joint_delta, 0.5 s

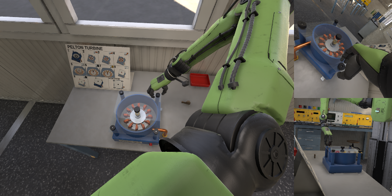R joints -55 117 109 13 62, 385 -333 177, 1 -7 -100, 46 89 -6, 40, tips 15 19 124, 24 74 125, 6 74 125, -10 41 66. Torso joints 757. Base. Head -37 57. Camera 105 -43 759, 43 -33 -84, -61 -80 0

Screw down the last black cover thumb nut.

R474565468572414501t500499500i500500500m500500500r500500500 B500500500
